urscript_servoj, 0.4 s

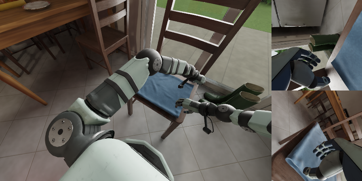R joints 125 10 13 107 -33 -9 -85, 464 -16 513, 15 20 -97, 1 98 20, 39, tips 13 13 104, 17 65 106, 3 65 105, -11 65 102. L joints 107 -5 26 57 -1 -7 -86, 703 -11 517, 58 17 -80, -24 97 3, 39, tips 13 -14 105, 18 -65 105, 4 -65 105, -11 -65 102. Torso joints 328. Camera 113 42 1050, 46 34 -82, 59 -81 0
servoj([2.1780, 0.1708, 0.2331, 1.8626, -0.5705, -0.1566, -1.4834]) # right
rq_move(130) # right
set_thumb([0.013, 0.013, 0.104]) # right
set_index([0.017, 0.065, 0.106]) # right
set_middle([0.003, 0.065, 0.105]) # right
set_ring([-0.011, 0.065, 0.102]) # right
servoj([1.8604, -0.0889, 0.4553, 0.9955, -0.0187, -0.1189, -1.4935]) # left
rq_move(132) # left
set_thumb([0.013, -0.014, 0.105]) # left
set_index([0.018, -0.065, 0.105]) # left
set_middle([0.004, -0.065, 0.105]) # left
set_ring([-0.011, -0.065, 0.102]) # left
set_torso([0.328])

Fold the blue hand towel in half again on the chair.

servoj([2.1690, 0.1612, 0.2458, 1.8587, -0.5686, -0.1459, -1.4738]) # right
rq_move(131) # right
set_index([0.017, 0.066, 0.105]) # right
set_middle([0.003, 0.066, 0.105]) # right
servoj([1.8838, -0.0752, 0.3993, 1.0416, -0.1319, -0.1484, -1.5685]) # left
rq_move(131) # left
set_thumb([0.013, -0.013, 0.105]) # left
set_torso([0.329])
